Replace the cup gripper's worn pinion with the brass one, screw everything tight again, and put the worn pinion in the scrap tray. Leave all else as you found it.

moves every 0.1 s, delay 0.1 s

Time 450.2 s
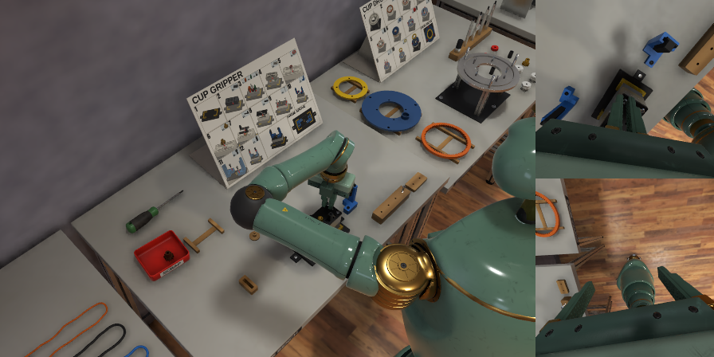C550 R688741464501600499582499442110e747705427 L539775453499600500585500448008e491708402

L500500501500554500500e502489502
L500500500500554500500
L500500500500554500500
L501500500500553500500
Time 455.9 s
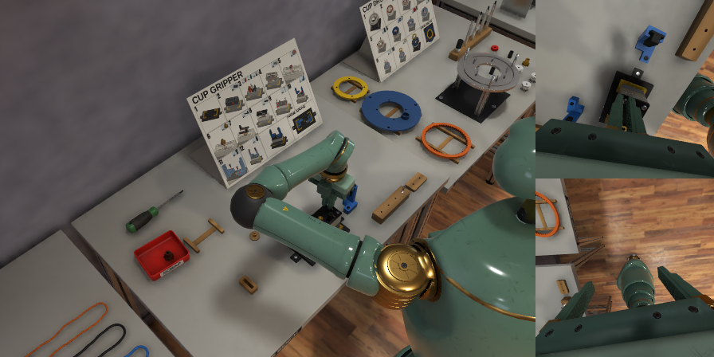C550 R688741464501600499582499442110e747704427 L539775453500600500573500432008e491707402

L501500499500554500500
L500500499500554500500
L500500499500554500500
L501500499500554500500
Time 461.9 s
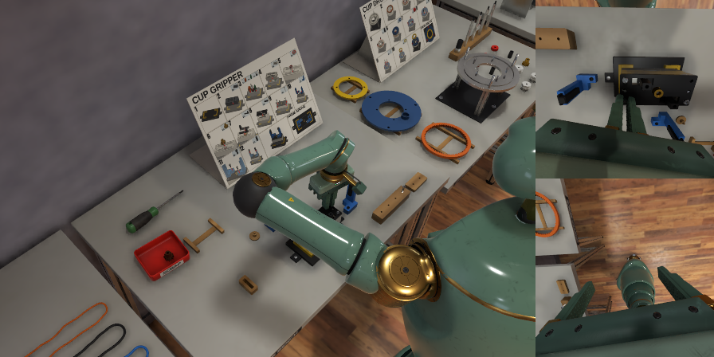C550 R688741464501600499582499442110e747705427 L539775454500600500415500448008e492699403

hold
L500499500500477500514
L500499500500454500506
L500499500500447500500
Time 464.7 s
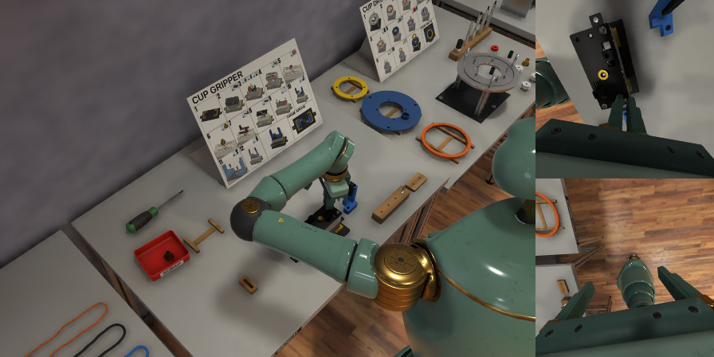C550 R688741464500600499582499442110e747705427 L540775454500600500481500598008e490717401

L500499500500550500500
L500499500500549500500
L500499500500549500500
L500499500501549500500
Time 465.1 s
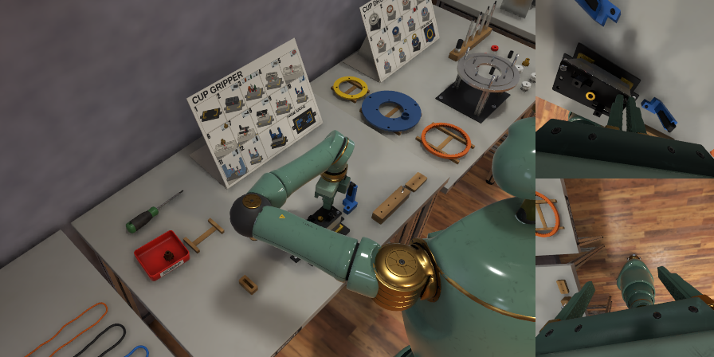C550 R688741464501600499582499442110e747705427 L540775454500600499554500584008e490714401

L500499500501549500500
L499499501501549500500
L499499501500549500500
L500499500500550500500e501489501
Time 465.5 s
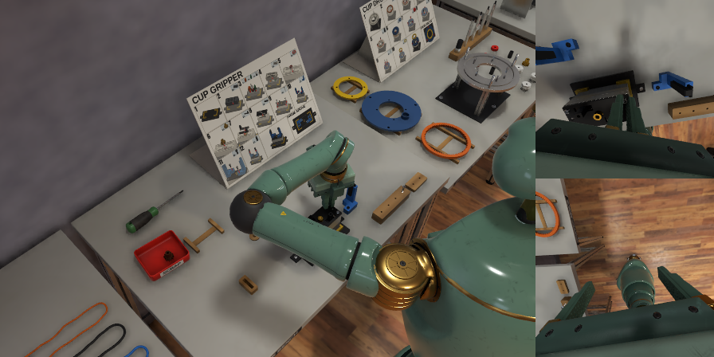C550 R688741464500600499582499442110e747705427 L540775453500600499597500524008e490711401

L500499500501549500500
L500499500501548500500
L500499500501548500500
L500499500500549500500
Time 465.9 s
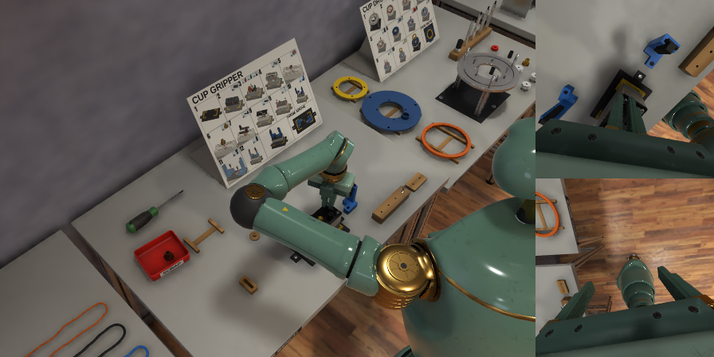C550 R688741464501600499582499442110e747705427 L539775453500600500587500451008e491707402

L500499500500550501500
L500499500500549500500
L501499500500549500500
L501499500500549500500
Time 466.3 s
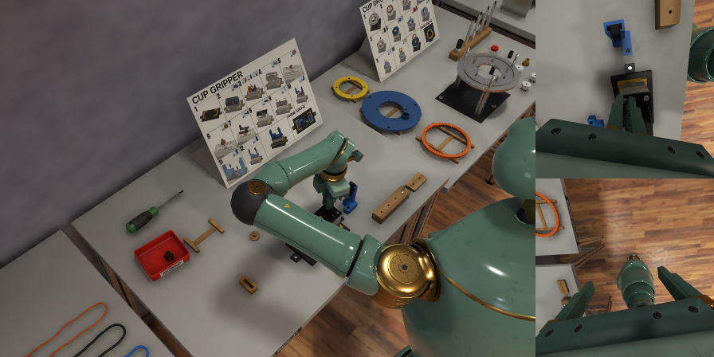C550 R688741464501600499582499442110e747705427 L539775454500600500529500404008e491704402

L501499500500545500500
L501499499500529500500
L500499499e500495499
hold
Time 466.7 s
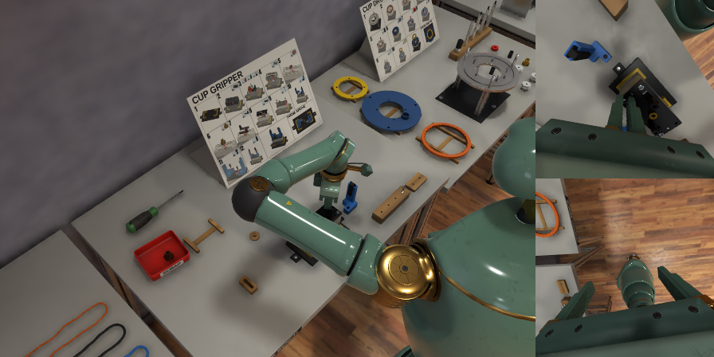C550 R688741464500600499582499442110e747705427 L539775454500600500477500403008e492702403

L500499500500500500500
hold
hold
L500499499500522500500
L500499499500544500500
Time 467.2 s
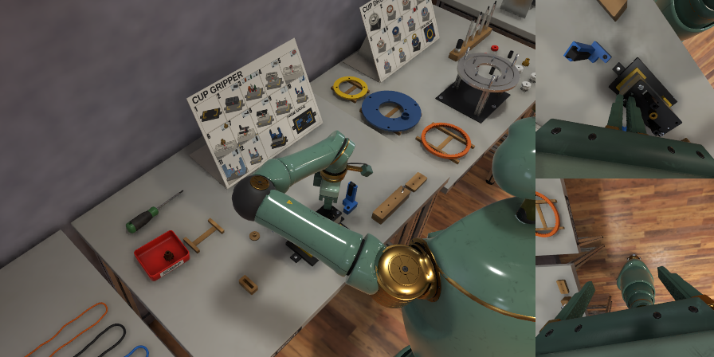C550 R688741464501600499582499442110e747705427 L539775454500600500472500404008e492701403

L500499499500550500500
L500499499500547500500
L500499500500528500500
L500499500500510500500
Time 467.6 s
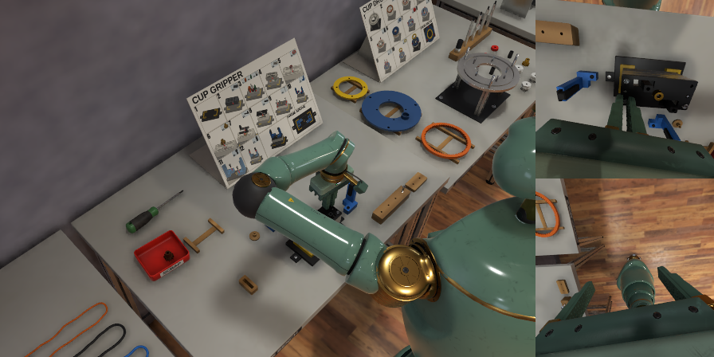C550 R688741464500600499582499442110e747705427 L539775454500600501417501445008e492699403

hold
hold
L500499500500500500515
L500499500500500500507
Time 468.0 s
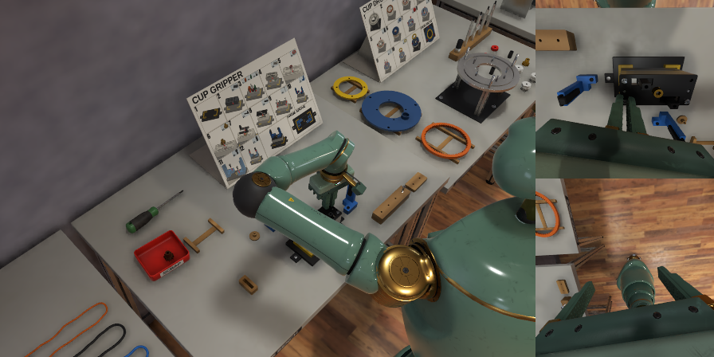C550 R688741464500600499582499442110e747705427 L539775454500600500415501448013e492699403

L500498499
L500493499
L500487500
L500481499
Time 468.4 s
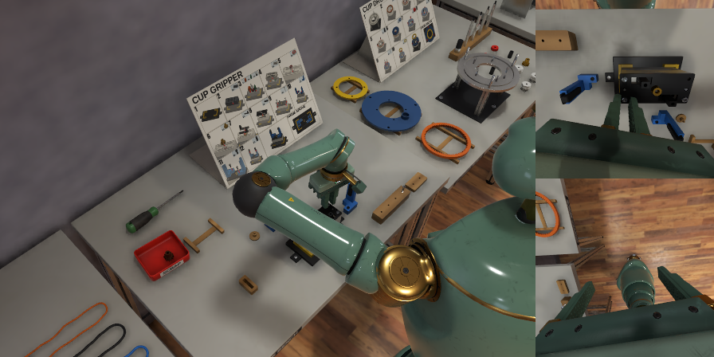C550 R688741464501600499582499442110e747705427 L539772454500600501415501448015e492698402

L502478500500496500500
L513480505500477500500
L524486510500456500500
L529494512499447500500
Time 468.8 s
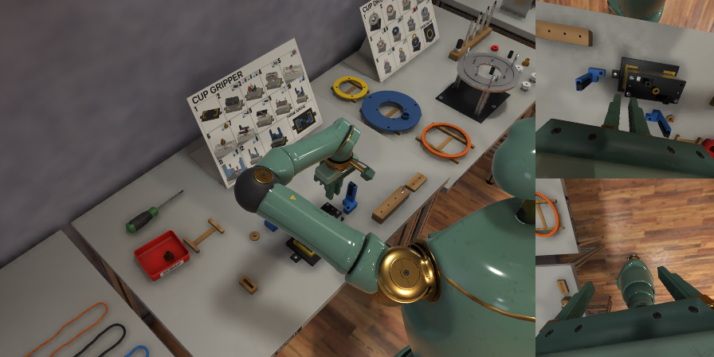C550 R687741464501600499582499442110e747705427 L543764456500600501430501429015e493695403

L530500512500446500500e517501525
L529501512500446500500
L529500512500446500500
L529501511501447500500
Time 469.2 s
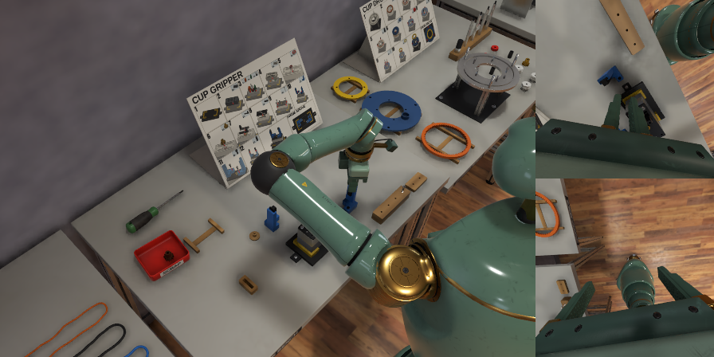C550 R688741464501600499582499442110e747705427 L556763461499600500506500400015e501695414

L530502511501446500500
L529501511501446499500
L528501511501447499500
L528501512500446500500
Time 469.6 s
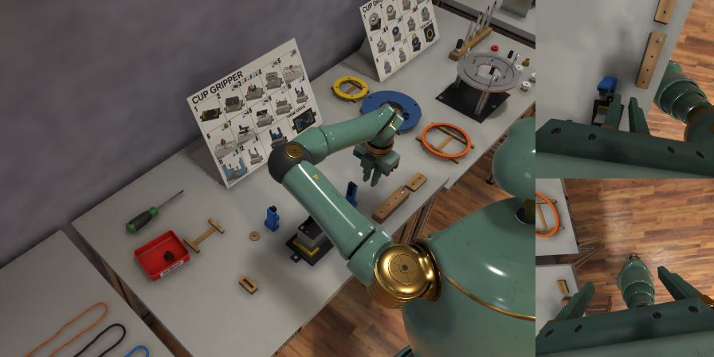C550 R688741464501600499582499442110e747705427 L570764465500600500578500437015e510699424

L529500512500446500500
L529500513501446500500
L529501512501446500500
L529501512501447500500
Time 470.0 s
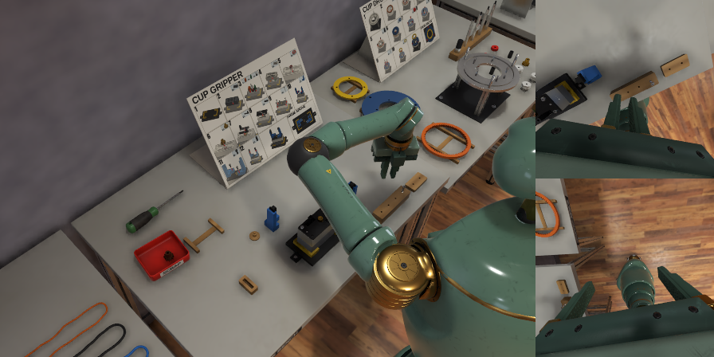C550 R688741464501600499582499442110e747705427 L583764471500600500599500516015e521703432

L528502512501448500500
L524508509500455500500
L520516507500464499500
L512523504501477500500
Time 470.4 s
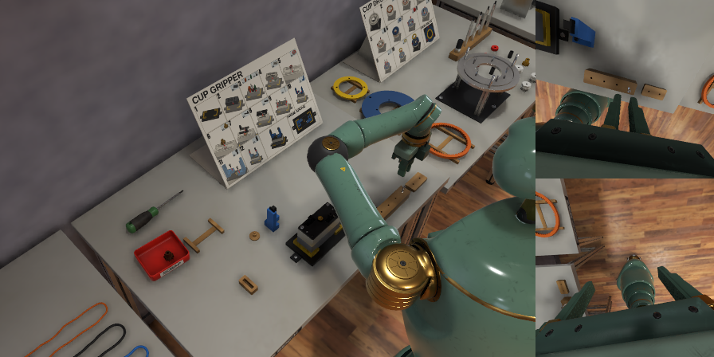C550 R688741464501600499582499442110e747705427 L595767476500600499563501578015e532709438

L506527501501487500500
L502523500
L500515500
L500507500
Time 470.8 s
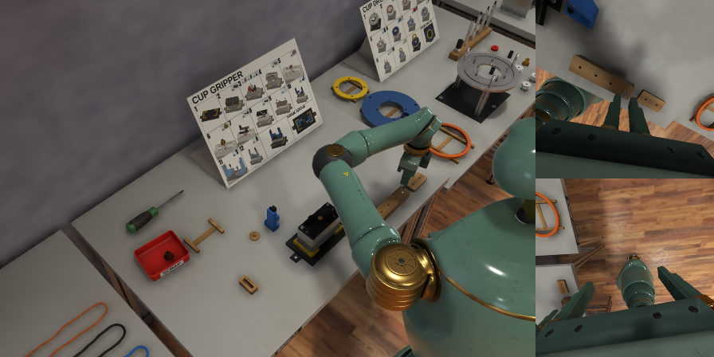C550 R688741464501600499582499442110e747705427 L597778477500600500548500588015e536717439

L500502499500500500500
hold
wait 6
L500502500
L500505500
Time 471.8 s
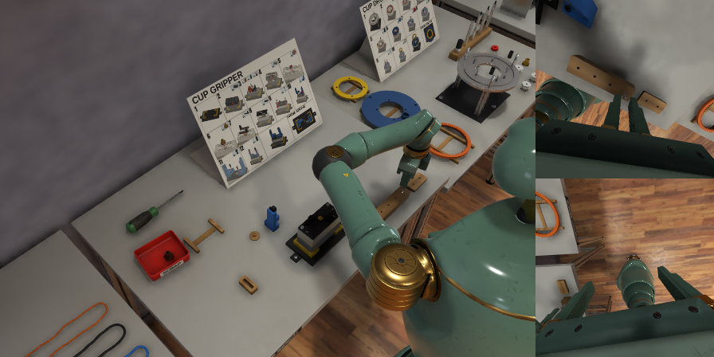C550 R688741464500600499582499442110e747705427 L597779477500600500548500588015e536718439

L500509499
L500510499
L500509499
L500506498
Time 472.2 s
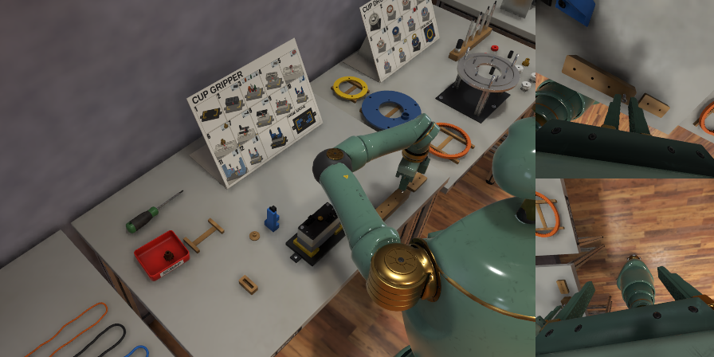C550 R688741464500600499582499442110e747705427 L597783477500600500548500588015e536720439

L500503499
hold
hold
L500499499500500500485
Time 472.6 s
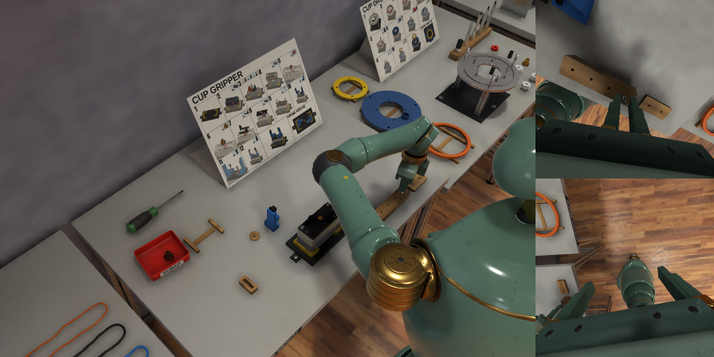C550 R688741464500600499582499442110e747705427 L597784477500600500548500588015e536721439

hold
hold
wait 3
L500494500
L500486499
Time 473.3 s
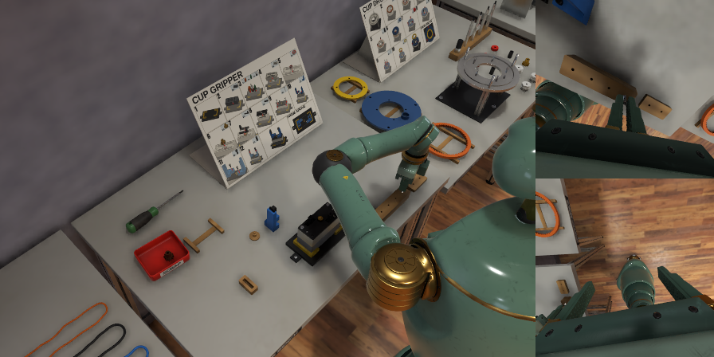C550 R688741464500600499582499442110e747705427 L597784477500600500548500588008e536721439

L500475499
L499465499
L499457499
L498455498500499500500
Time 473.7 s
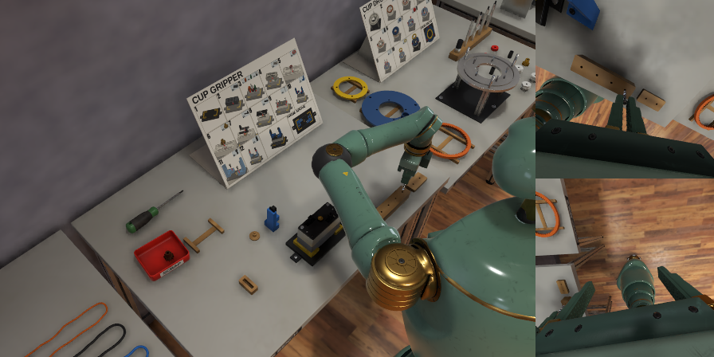C550 R688741464500600499582499442110e747705427 L597774477500600500548500588008e535715439

L491461493500496500500
L482471487499493500500
L471483479499489500500
L462493472500485500500
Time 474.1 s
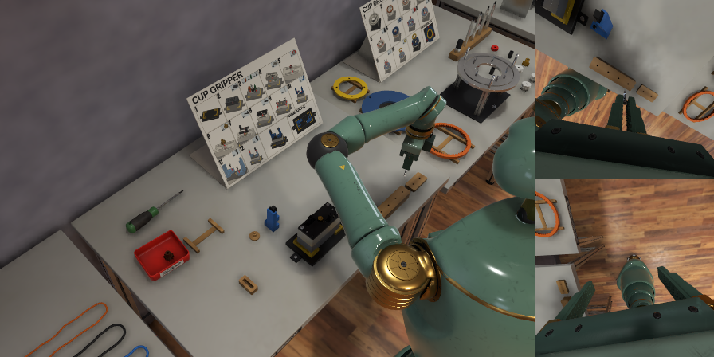C550 R688741464500600499582499442110e747705427 L593757474500600500543500590008e530704436

L455498468500482500500
L453500467499481500500
L452501467498481500500
L452500467498481501500
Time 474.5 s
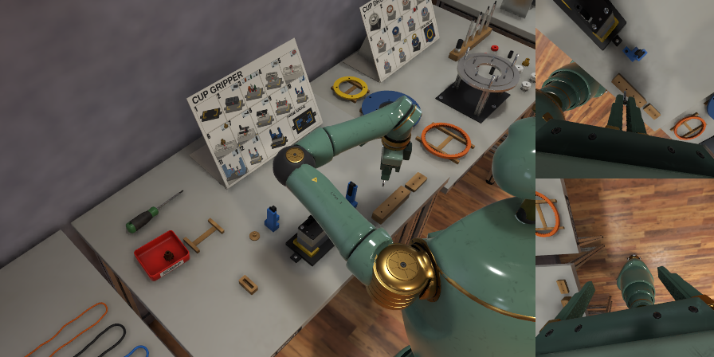C550 R688741464500600499582499442110e747705427 L574755461501600501518499598008e510705425

L453499467499481501500
L454499466499480500500
L453499466499480500500
L451499467499481501500
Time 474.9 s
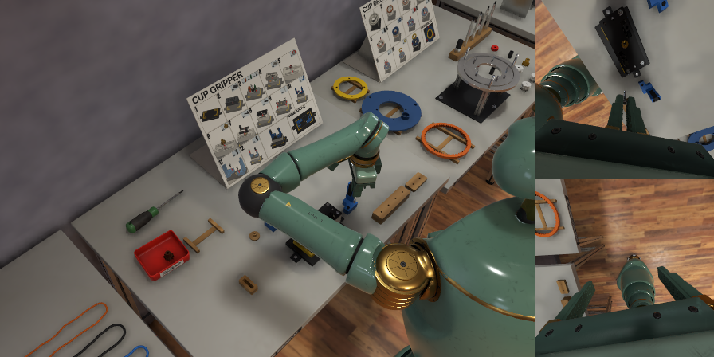C550 R688741464500600499582499442110e747705427 L553755447501600500489500599008e493707406

L447501463499479501500
L448505463499479500500
L467509476500486500500
L489512491
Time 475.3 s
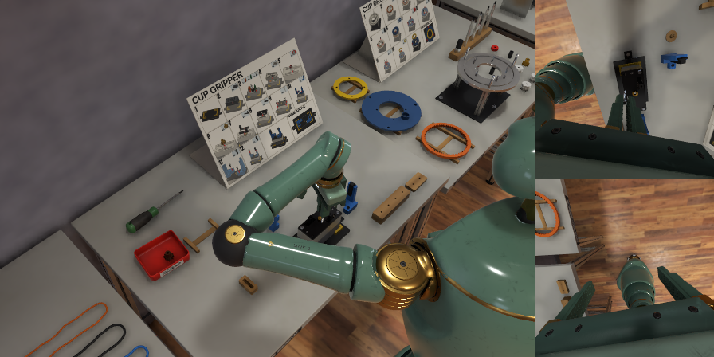C550 R688741464500600499582499442110e747705427 L530755432501600500459500591008e482710377

L498513499
L500510501
L500505500
L500501499
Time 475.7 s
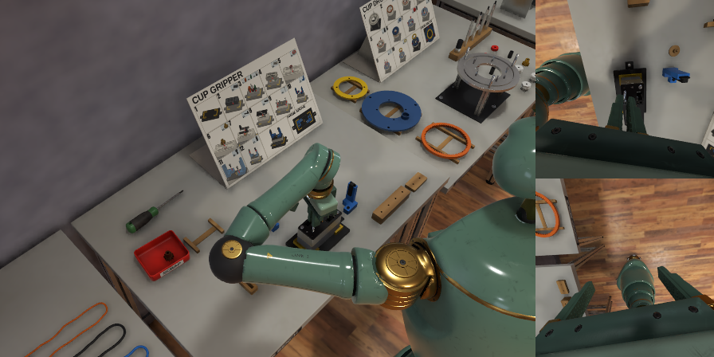C550 R688741464500600499582499442110e747705427 L528760430501600500455500589008e481712373

hold
hold
hold
hold
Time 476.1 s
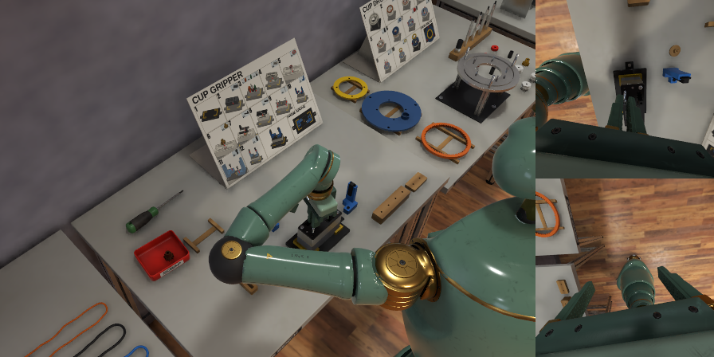C550 R688741464501600499582499442110e747705427 L528761430501600500455500589008e481712373

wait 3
L500502500499500500500
L500505500
L500508499499500500500
L500509498
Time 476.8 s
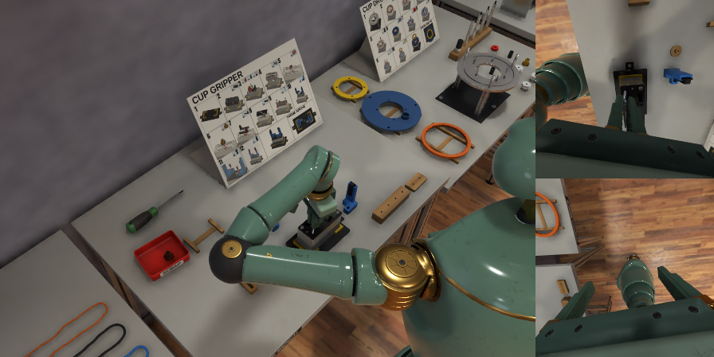C550 R688741464500600499582499442110e747705427 L528762430501600499455501589008e481712374

L500507498
L500505499
hold
hold
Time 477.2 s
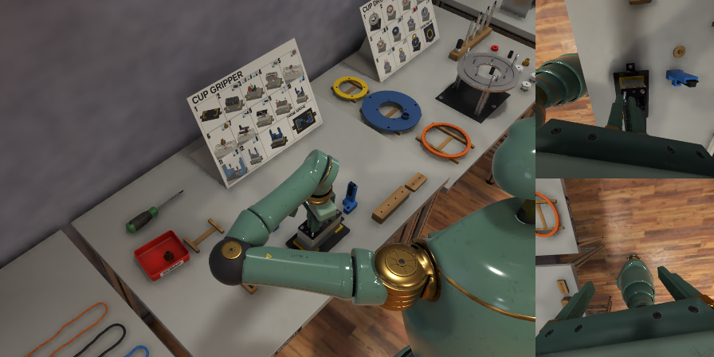C550 R688741464500600499582499442110e747705427 L527765429501600499455501589008e481713373

hold
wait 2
L500503500
L500507500
L500512500
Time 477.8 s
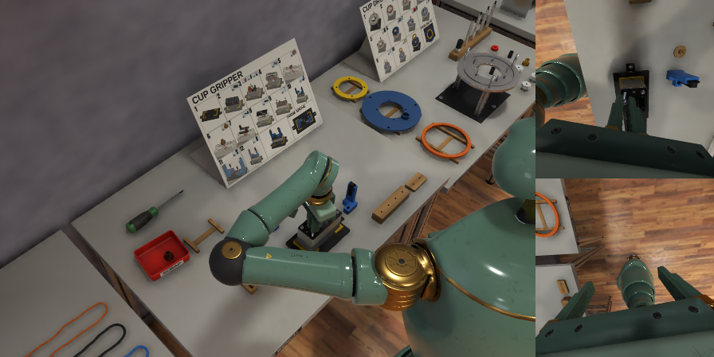C550 R688741464500600499582499442110e747705427 L527766429501600499455501589008e481713373

L500516499
L500515499
L501512499
L501509499
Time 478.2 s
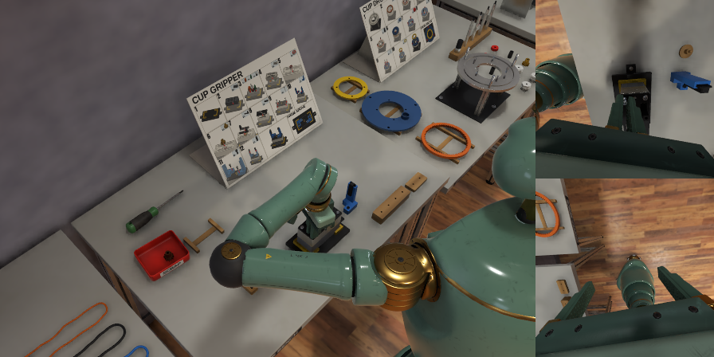C550 R688741464500600499582499442110e747705427 L527773429501600499455501589008e481716373

L501505499
hold
hold
L500502499500523500500
L500501499500546499500
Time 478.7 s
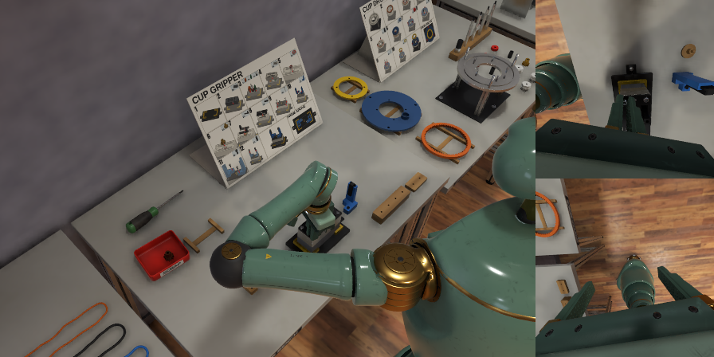C550 R688741464500600499582499442110e747705427 L528774429500600499455501589008e481716373

L501501499499554499500
L501501499500554500500
L501501499500554499500
L501501499500554499500e500494500
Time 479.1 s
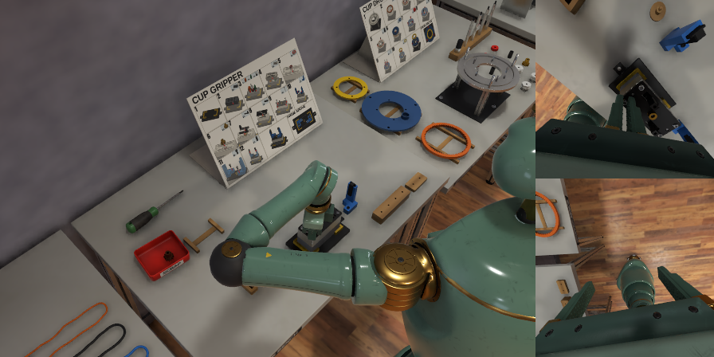C550 R688741464501600499582499442110e747705427 L528775429500600499529501596008e481716374

L500501498500554499500
L500501498500554499500
L500501498500554500500
L500501498500554500500
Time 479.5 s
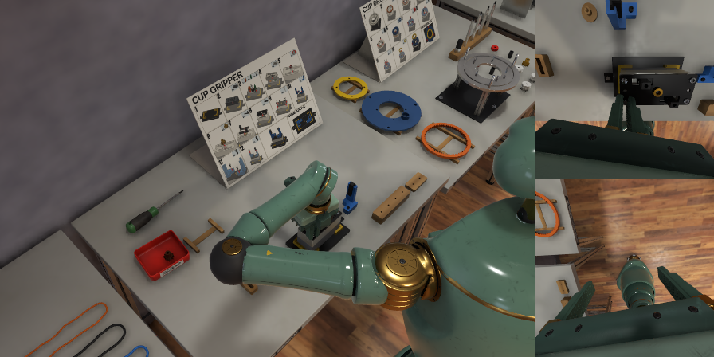C550 R688741464500600499582499442110e747704427 L528775429500600499590500543008e481714374

L500501498499555499500
L500501498499555499500
L499502498500555499500e501494501
L499502498500554499500
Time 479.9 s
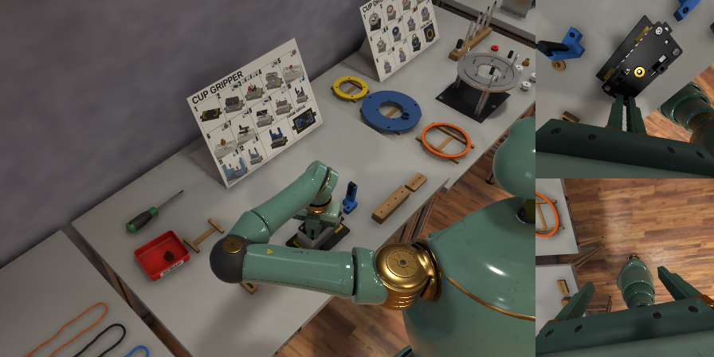C550 R688741464500600499582499442110e747704427 L528775429500600499593500462008e481713374

L499501498500554500500
L498501498499554500500
L498501499499555500500
L499501499500554499500
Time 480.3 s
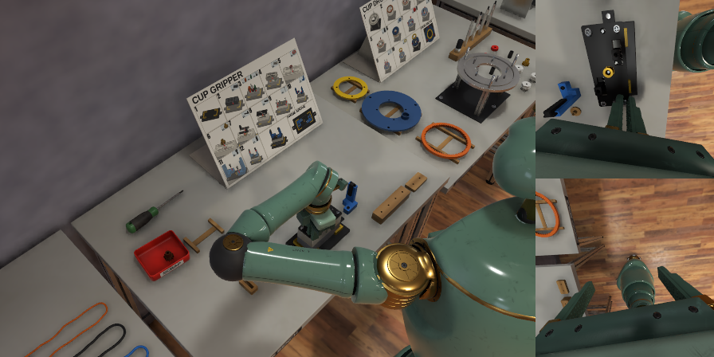C550 R688741464500600499582499442110e747705427 L527775429500600499535499406008e481711374

L499501499500554499500
L499501499500554500500
L499501500500555500500e501494503
L499501500500550500500
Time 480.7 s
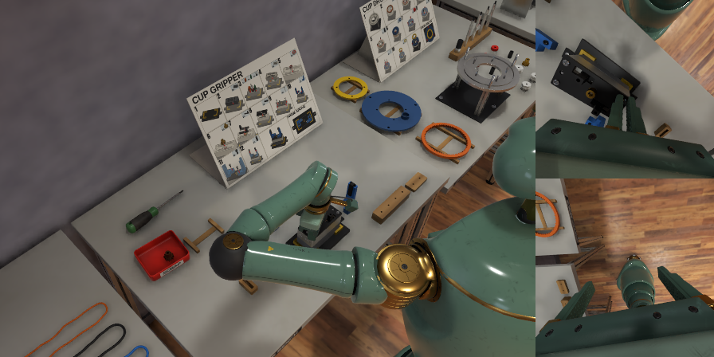C550 R688741464500600499582499442110e747705427 L527775429500600499454499411008e482710374

L499501500500531500500
hold
L500501500500502500500
hold
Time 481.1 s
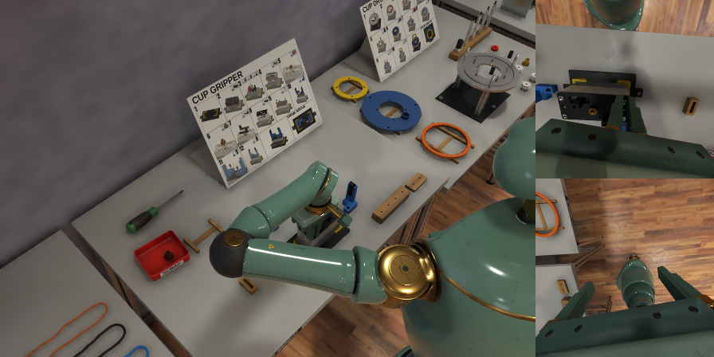C550 R688741464500600499582499442110e747705427 L527775429500600499418499442008e482708374

L500501501500501500514
L500500501501500500506
L501500501
L501500501501500500500
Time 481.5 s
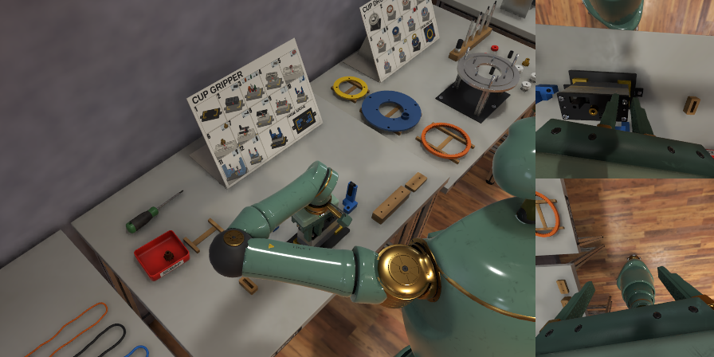C550 R688741464500600499582499442110e747705427 L527775429500600500418500443021e482708375

L500499500
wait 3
L500500500
hold
hold
L500500500500477500500
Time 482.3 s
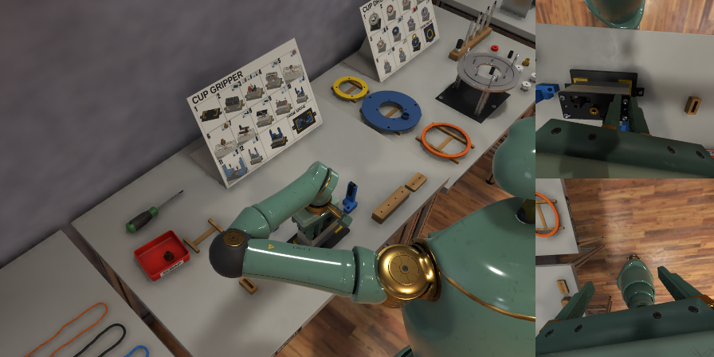C550 R688741464500600499582499442110e747705427 L527775430500600500418500443014e482708374

L500500500500454500500
L500499499500447500500
L500500499500447500500
L500500500500446500500e499500499
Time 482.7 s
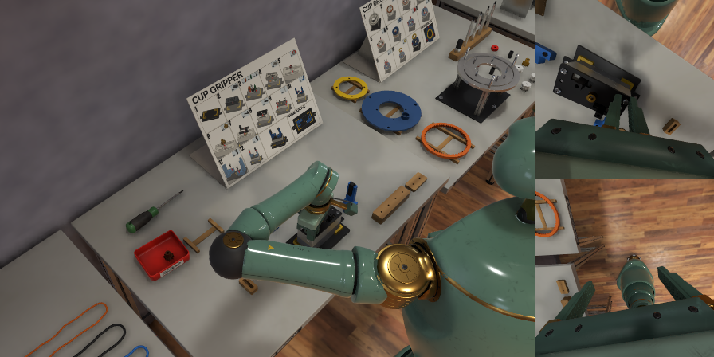C550 R688741464500600499582499442110e747705427 L527775429500600500460500408014e482710374

L500499500500446500500
L500499500500446500500
L500500499501446500500
L500500499501446500500
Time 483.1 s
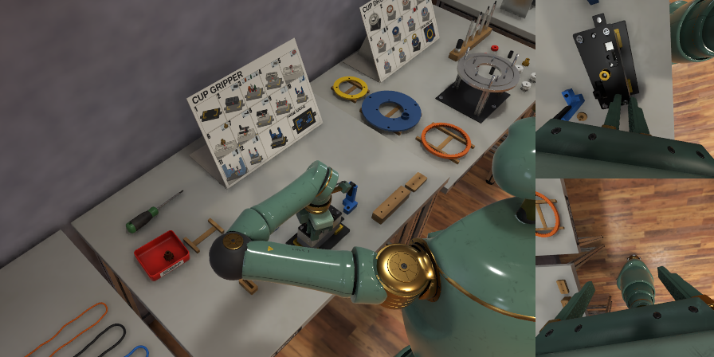C550 R688741464500600499582499442110e747705427 L527775429500600500541500409014e481711374

L500500499500446500500
L500500500500446500500
L500500500500447500500
L500500500500447500500e499500499
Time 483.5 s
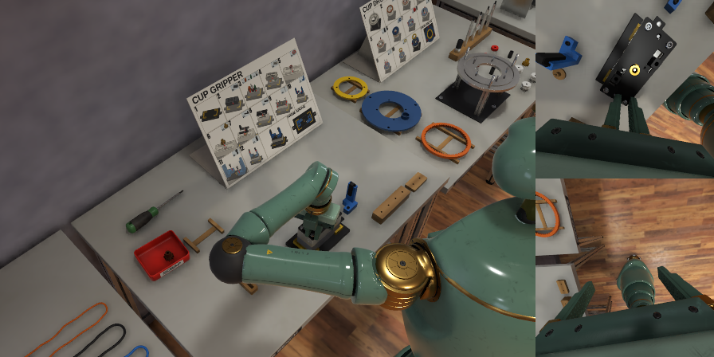C550 R688741464500600499582499442110e747705427 L528775429500600500595500469014e481713374

L500500500500446500500
L500499500500446500500
L500499500500446500500
L500500500500446500500
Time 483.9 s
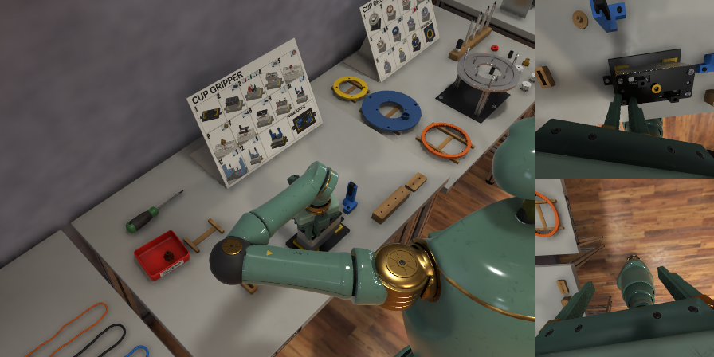C550 R688741464500600499582499442110e747705427 L528775429500600500587500549014e481714374

L500500499500447500500
L500500499500446500500
L500500499500446500500e501500501
L500500500500446500500
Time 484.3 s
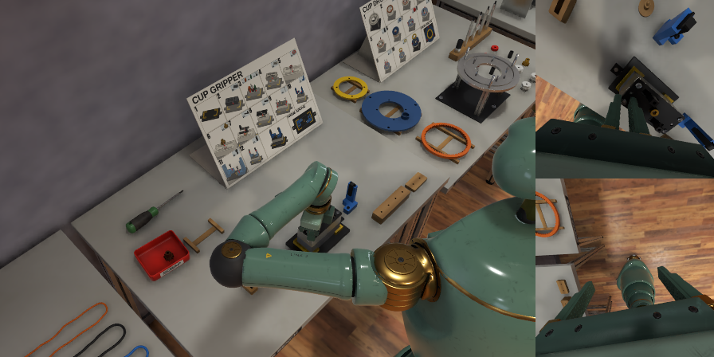C550 R688741464500600499582499442110e747705427 L528775429500600500522500598014e481716373

L501499500500451500500
L501500499500470500500
L500500500500494500486
L500500500500521500500
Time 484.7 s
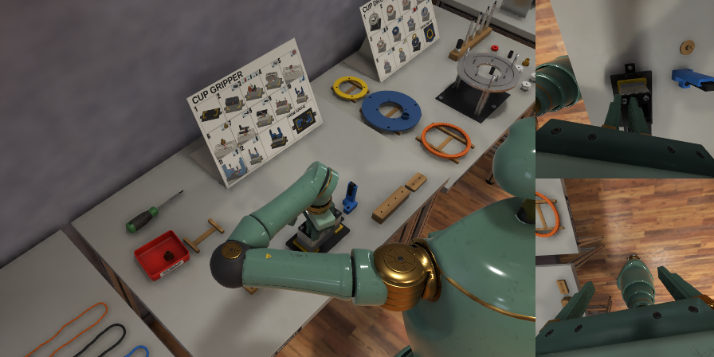C550 R688741464501600499582499442110e747705427 L528775430500600500456500590014e481716373

L500499500500544500500
L500499500500553500500
L500499500500554500500
L500499500501554500500
